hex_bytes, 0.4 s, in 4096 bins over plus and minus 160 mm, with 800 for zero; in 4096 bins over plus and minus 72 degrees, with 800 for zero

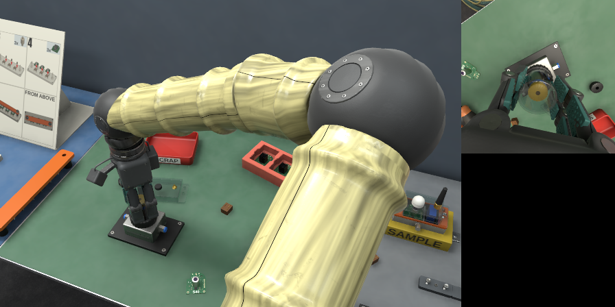R -191 701 604, 0 100 0, -42 0 91, 48. Camera 1613, -1 68 73, 100 1 0

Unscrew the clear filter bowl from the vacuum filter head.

7FF7FC7FC7F38002DEA83
